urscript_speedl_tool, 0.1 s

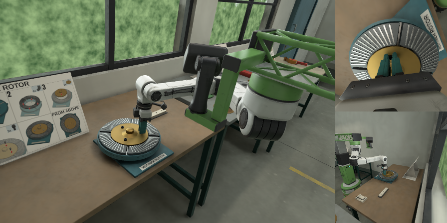R -41 618 902, -1 100 0, 31 0 -95, 11. Base. Camera 700, 6 49 87, 99 -13 0

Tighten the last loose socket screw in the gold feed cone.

speedl(in_tool([0.000, 0.000, 0.000, 0.01, 0.00, 1.88]), a=5)
rq_move(255)
set_base([0.000, 0.000, 0.00])
